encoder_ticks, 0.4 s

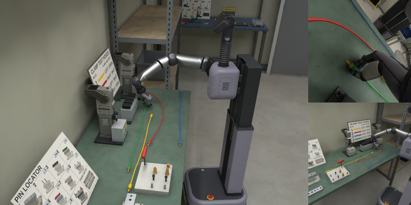R joints 99 20 50 59 132 87 37, 525 -136 864, 19 -9 -98, -97 15 -20, 9, tips 12 28 104, 19 50 105, 5 49 105, -9 34 49. Torso joints 770. Base. Camera 563 1704 1893, -5 -88 -48, -100 5 1
3179,2274,2619,2723,3548,3034,2464,9,12,28,104,19,50,105,5,49,105,-9,34,49,770,0,0,2048

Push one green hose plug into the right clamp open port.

3236,2337,2608,2881,3538,2992,2528,0,15,48,96,18,40,102,4,41,101,-9,36,47,769,0,0,2048
